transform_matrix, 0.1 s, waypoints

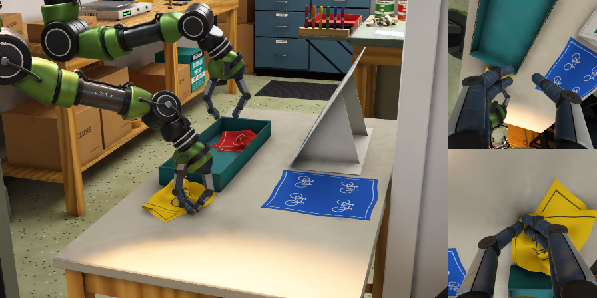R 497 85 18, -1 0 -100, -99 -16 1, 0, tips 0 -5 146, 12 7 147, -12 9 147. L 509 283 187, -2 -1 -100, 93 37 -2, 30, tips 0 24 146, 12 -23 146, -12 -23 147. Base. Camera 1006 -1127 621, -32 89 -34, 94 33 -1
right matrix: 0.160 -0.987 -0.013 0.497 -0.987 -0.159 -0.004 0.085 0.001 0.013 -1.000 0.018; gripper: 0.000; thumb: 0.000 -0.005 0.146; index: 0.012 0.007 0.147; middle: -0.012 0.009 0.147
left matrix: -0.374 0.927 -0.016 0.509 0.928 0.374 -0.011 0.283 -0.004 -0.019 -1.000 0.187; gripper: 0.030; thumb: 0.000 0.024 0.146; index: 0.012 -0.023 0.146; middle: -0.012 -0.023 0.147
base: 0.000 0.000 0.000

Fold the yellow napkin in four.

right matrix: 0.158 -0.987 -0.014 0.496 -0.987 -0.158 -0.005 0.085 0.003 0.015 -1.000 0.022; thumb: 0.000 0.003 0.142; index: 0.012 0.000 0.145; middle: -0.012 0.002 0.145
left matrix: -0.380 0.925 -0.017 0.510 0.925 0.380 -0.010 0.283 -0.003 -0.019 -1.000 0.187; index: 0.012 -0.023 0.147
